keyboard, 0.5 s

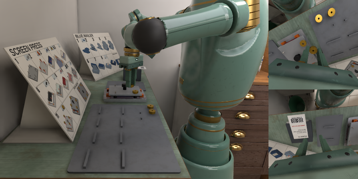R 8 172 1177, 0 100 0, 19 0 -98, 40. L -3 240 817, 0 100 0, -55 0 -83, 26. Base. Camera 334, 2 31 95, 100 -5 0

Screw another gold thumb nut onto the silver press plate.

L> a21 f2 w36 q21 x3
